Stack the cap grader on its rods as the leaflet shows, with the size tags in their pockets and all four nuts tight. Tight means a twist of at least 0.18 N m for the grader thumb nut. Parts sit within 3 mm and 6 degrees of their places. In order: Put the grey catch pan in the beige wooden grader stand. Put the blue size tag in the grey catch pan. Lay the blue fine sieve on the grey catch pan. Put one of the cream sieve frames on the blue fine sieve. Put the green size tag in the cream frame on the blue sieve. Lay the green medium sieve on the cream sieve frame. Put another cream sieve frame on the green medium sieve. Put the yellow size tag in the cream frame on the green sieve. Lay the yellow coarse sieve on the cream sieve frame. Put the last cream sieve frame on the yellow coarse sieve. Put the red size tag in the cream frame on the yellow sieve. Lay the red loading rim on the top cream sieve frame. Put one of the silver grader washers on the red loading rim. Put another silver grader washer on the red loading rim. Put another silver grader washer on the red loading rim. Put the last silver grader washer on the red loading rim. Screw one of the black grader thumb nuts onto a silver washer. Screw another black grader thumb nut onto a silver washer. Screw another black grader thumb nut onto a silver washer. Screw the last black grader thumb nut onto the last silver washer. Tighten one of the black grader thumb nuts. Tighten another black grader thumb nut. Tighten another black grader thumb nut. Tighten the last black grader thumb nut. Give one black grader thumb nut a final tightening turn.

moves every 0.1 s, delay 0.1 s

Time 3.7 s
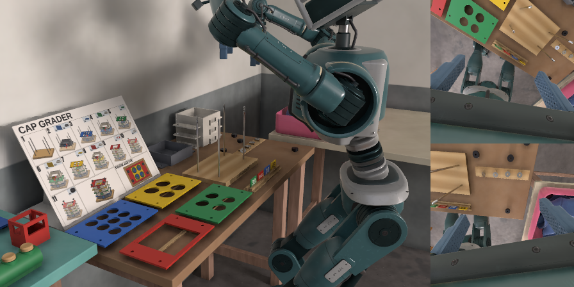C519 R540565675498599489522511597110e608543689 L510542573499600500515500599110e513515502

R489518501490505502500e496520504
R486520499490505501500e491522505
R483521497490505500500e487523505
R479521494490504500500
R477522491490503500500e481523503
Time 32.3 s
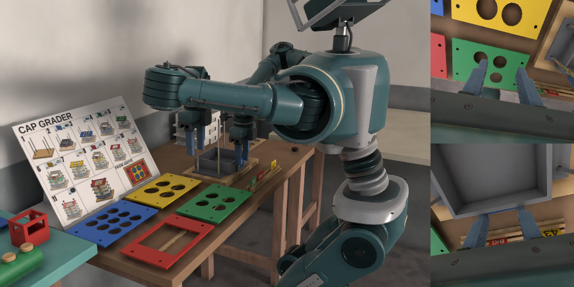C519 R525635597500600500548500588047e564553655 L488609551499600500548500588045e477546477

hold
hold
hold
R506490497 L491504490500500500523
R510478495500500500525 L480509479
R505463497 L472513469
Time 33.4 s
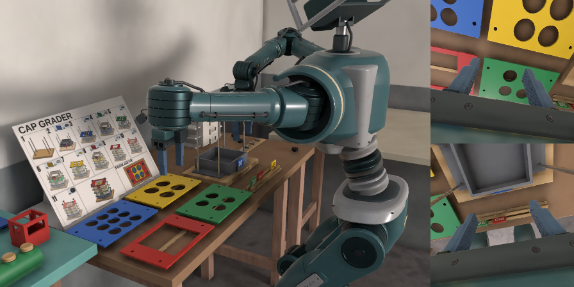C519 R524606598499600500548501588090e570537656 L468617530499600500548500588068e483553455

R489452518502500502500 L465515462
R487461530503500504500 L465515463
R485477542504500507500 L466515464
R484491551505501508500 L467514465
R484498555506501509500 L473511472
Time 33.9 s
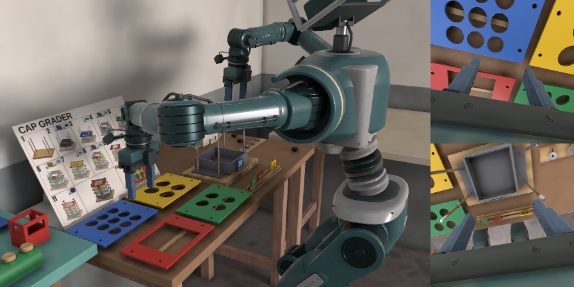C519 R518587609493600503548500588092e577532657 L452625512499600500548500588068e488557447

R484499556506501510500 L481507480
R484499556506501510500e524508510 L490503490
R485500557506500509500e522507508 L497501497
R484500557506500510500 L500500500e500495501
R484500556506501510500 Le500496500
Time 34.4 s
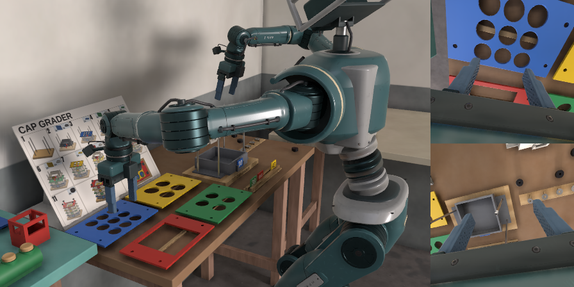C519 R510587638477596513549499587092e590537663 L443628503499600500548500588068e489558445

R484501556506501510500
R484503554506501509500
R484511551505501509500
R484521548505501509500
R484529544505500508500
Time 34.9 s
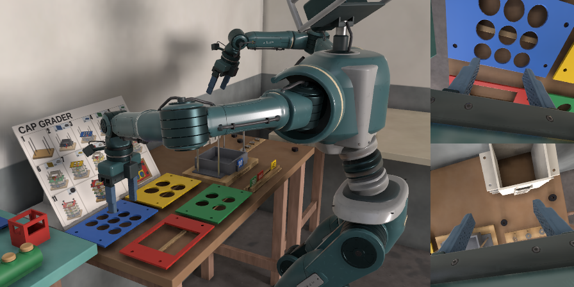C519 R501590670460589523550500587092e597545667 L443628503499600500548500588068e489557445

R485533539504500507500
R488529530503500505500
R491521521502500504500
R494511510
hold
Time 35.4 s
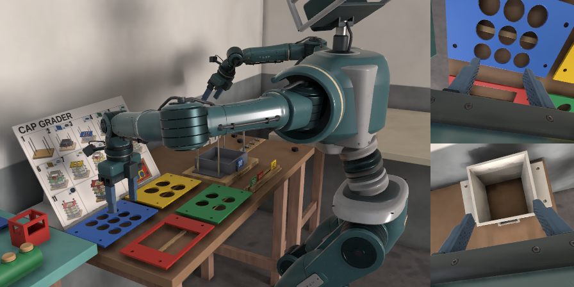C519 R495603686453584528550499587092e596551668 L443628503499600500548500588068e489557445

hold
hold
hold
L500510500
L501521501
L501527501
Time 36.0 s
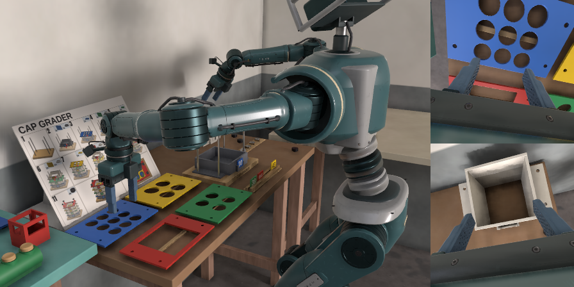C519 R494604686452583528550499587092e595551668 L443629503499600500548500588068e489558445

L501526501500501500500
L500521500
L500515499500500500500
L500512499
L500511500
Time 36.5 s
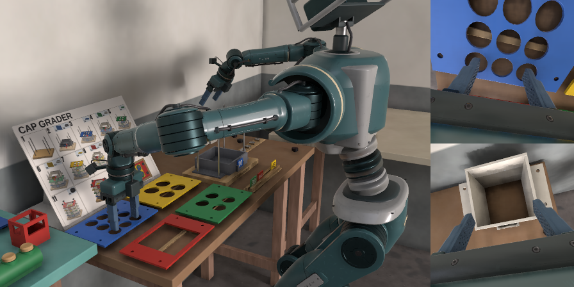C519 R494604686452583528550499587092e595551668 L443642503499600500549500587068e488561447

L500507500
hold
hold
L500500500500500500470
hold
hold
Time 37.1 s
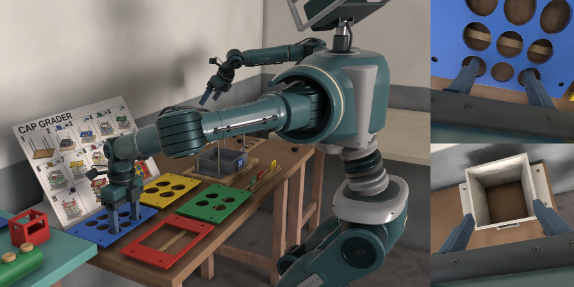C519 R494604686452583528550499587092e595551668 L443644503499600500549501587067e487562448

hold
hold
hold
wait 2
L501487502500500500490
L503474505
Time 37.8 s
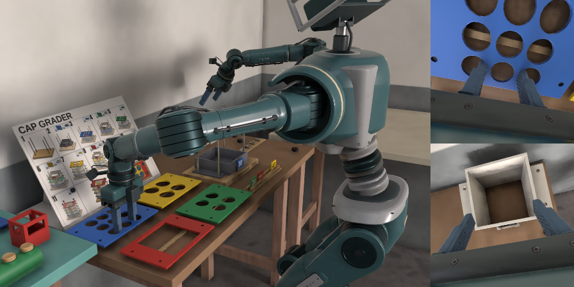C519 R494604686452583528550499587092e595551668 L443644503499600500549501587045e487562448

L510465515
L517464524
L521461530e496485507
L523460531
L524460531
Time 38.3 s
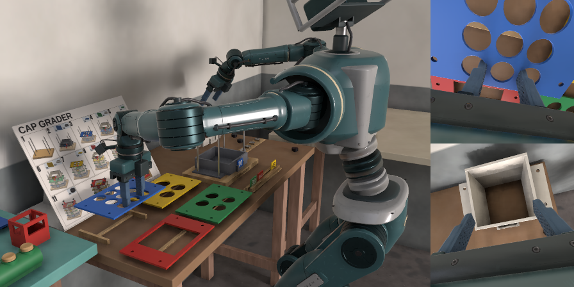C519 R494604686452583528550499587092e595551668 L450627512499600500548501587045e487557448

L524461531
L524461532
L524460533
L524460533
L524461533
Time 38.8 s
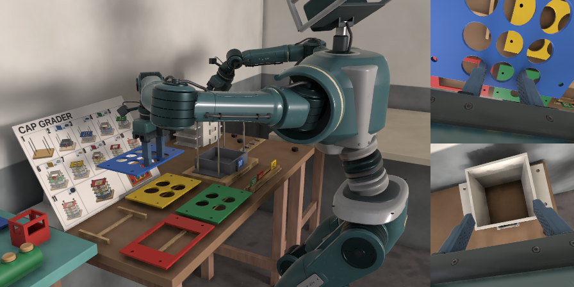C519 R494604686452583528550499587092e595551668 L462606529499600500548501587045e483550456

L526463534e493477529
L527466536e494476532
L529472538e495478535
L531478541
L532485543
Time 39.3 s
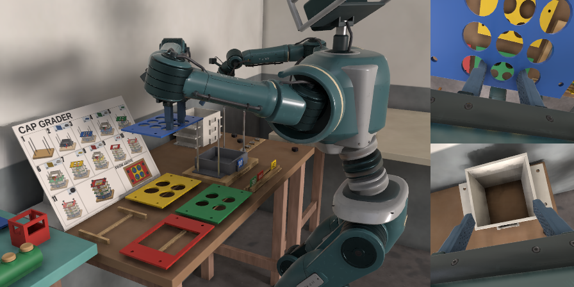C519 R494604686452583528550499587092e595551668 L476588547499600499548501588045e479538472

L533490545
L534496545
L534499545e505489549
L533500545e508491549
L533499545e511493549
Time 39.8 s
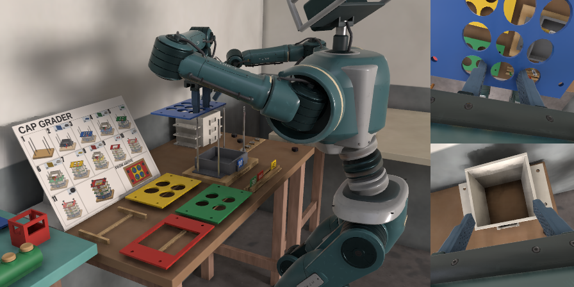C519 R494604686452583528550499587092e595551668 L493584571499600499549501587045e479532497

L534501545e514496549
L534503544e517497548
L532509542e518501546
L529515539e518506542
L520519527e512509529
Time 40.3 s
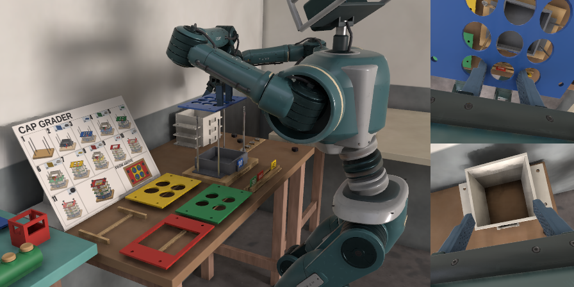C519 R494604686452583528550499587092e595551668 L511585594499600499548501587045e487530523

L510519514e505510515
L502512505e501505505
hold
L500500500
hold
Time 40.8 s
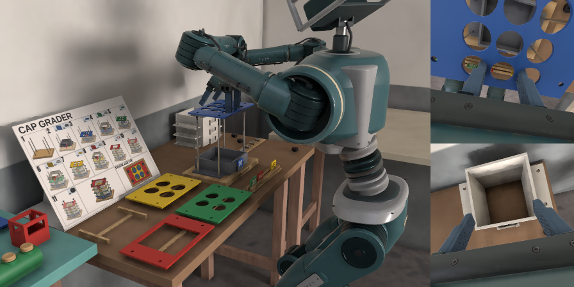C519 R494604686452583528550499587092e595551668 L516592602499600500548501588045e490533531

hold
L499503500
L498506499
L498508499
L499507500
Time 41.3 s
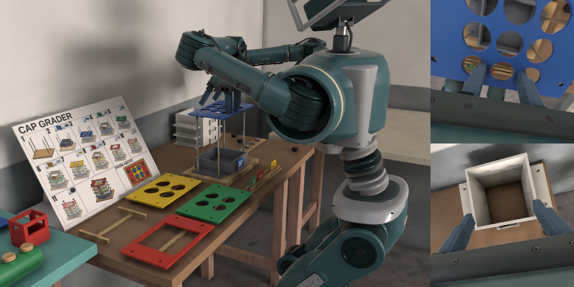C519 R494604686452583528550500587092e595551668 L516594602499600500549501587045e490534531

L500504500
hold
hold
L500512500
L500525500
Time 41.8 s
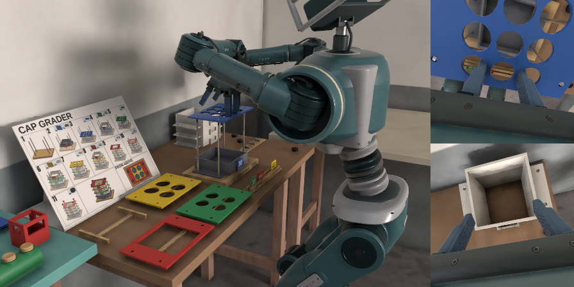C519 R494604686452583528550499587092e595551668 L516596602499600500549501587045e490535531

L500535500
L500538500
L501540500
L500540500
L500539500
